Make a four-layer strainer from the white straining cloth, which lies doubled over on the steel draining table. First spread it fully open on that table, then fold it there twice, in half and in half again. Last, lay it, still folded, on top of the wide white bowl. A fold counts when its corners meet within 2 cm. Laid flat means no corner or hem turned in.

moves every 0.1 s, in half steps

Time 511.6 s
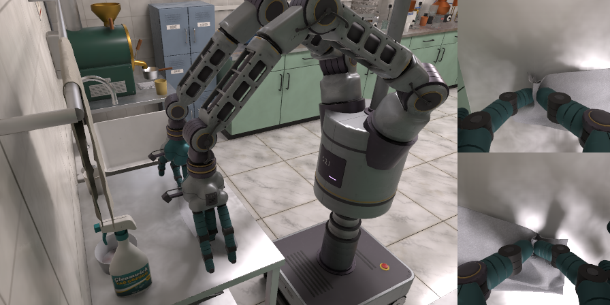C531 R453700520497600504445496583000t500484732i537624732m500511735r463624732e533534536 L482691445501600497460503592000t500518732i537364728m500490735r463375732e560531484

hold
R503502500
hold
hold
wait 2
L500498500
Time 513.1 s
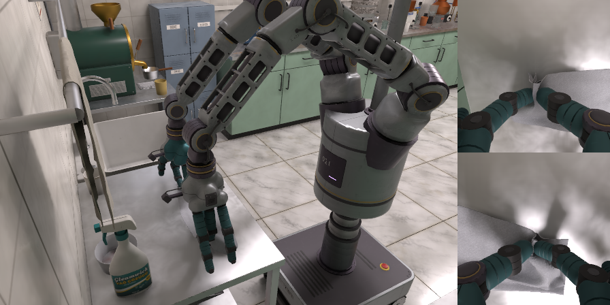C531 R453701520498600503445497583000t500483731i537634728m500512734r463633728e532534538 L482692445501600497460503592000t500518732i537364728m500490735r463375732e559532484

Rt500476500m500526500r500529482
Rt500474501i500521485m500525501r500521485 L503496500
Rt500478501i500513490m500513500r500514489
Rt500484500m500504500r500508493
Rt500488501
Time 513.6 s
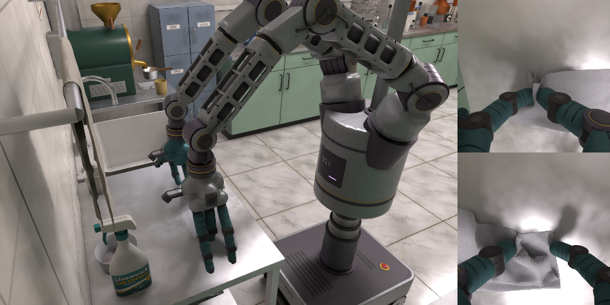C531 R453701520498600503445497583055t500455731i537665706m500538734r463663708e532534538 L482691444501600497460503592000t500518732i537364728m500490735r463375732e559531484

R503500503t500500501i500499500m500496499r500501499
R502500504t500512499i500495504m500486497r500494505
R500500506t500499501i500500499m500500501r500501499
R499500507t500502500i500502498m500504501
R498500509t500503500i500501500m500496500r500501499
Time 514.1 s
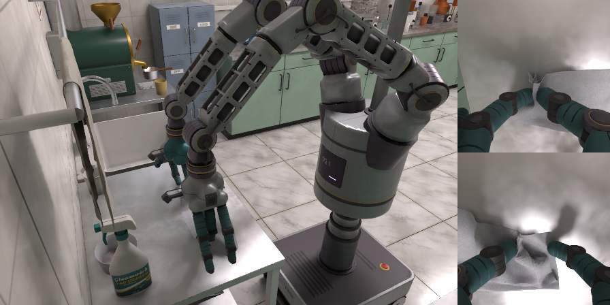C531 R453701521498600502445497583049t500458731i537663707m500535734r463663707e531534538 L482691444501600497460503592000t500518732i537364728m500490735r463375732e559531484

R499500507t500510498i500494506m500484495r500491507
R499500507i500490508r500490508
R499500507t500505499i500490508m500493498r500490508
R496498507t500501501i500490508m500501502r500490507
R498498506t500499501i500490507m500504503r500489507
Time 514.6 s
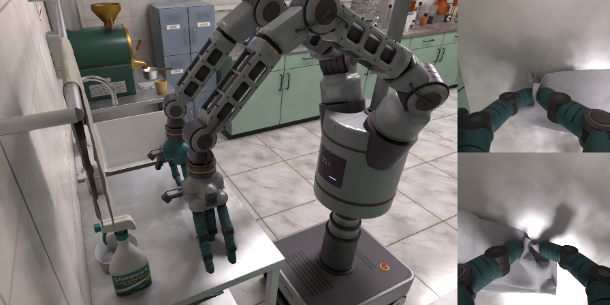C531 R452701522498600503445497583027t500466730i537651717m500522732r463649718e531534539 L482691444501600497460503592000t500518732i537364728m500490735r463375732e559531484

R499498507t500498502i500489507m500504503r500489507
R499498507t500499501i500496503
R499498507t500499501i500499500m500502501r500500501
R498500506i500504497r500506497
R498500506i500506495r500509494
